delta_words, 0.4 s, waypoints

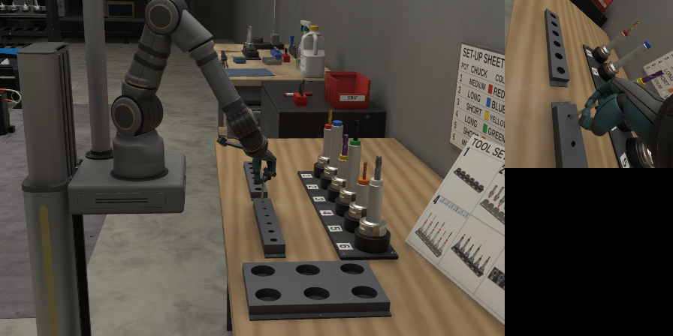R 42 535 1556, 0 100 0, 66 0 75, 0, tips 14 30 90, 16 45 92, 5 36 58. Base. Camera 616, 1 30 95, 100 -2 0

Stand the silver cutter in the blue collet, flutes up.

R right 49 up 117 away 24 tipaway 1 cw 10 tipright 1t500503499i500498499m500500500
